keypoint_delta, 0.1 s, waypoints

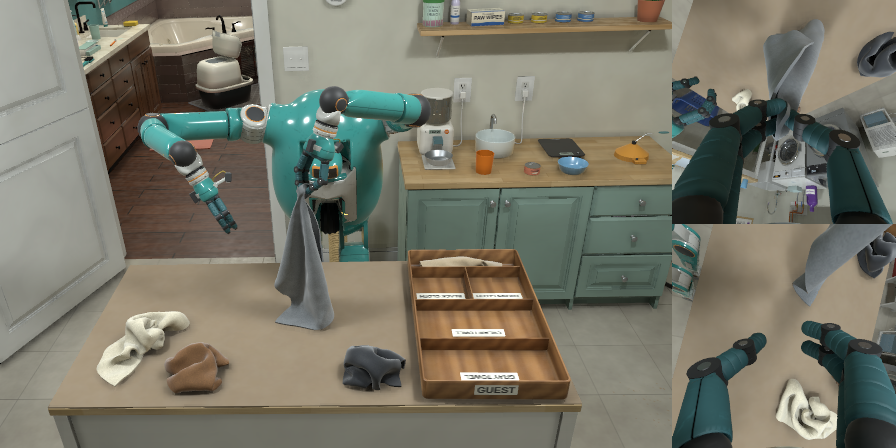R -330 835 1518, 47 87 -17, 26 -32 -91, 36, tips 0 -27 146, 12 26 147, -12 26 146. L -95 686 1425, -32 93 -17, 68 11 -72, 0, tips 0 6 143, 12 -6 145, -12 -7 145. Base. Camera 1878, -2 48 87, 100 3 0

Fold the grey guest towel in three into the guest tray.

R500500504497503500502497493t500500500i500500500m500500500 L493498499504501498503500496t500482490i500514493m500514494 B500500500
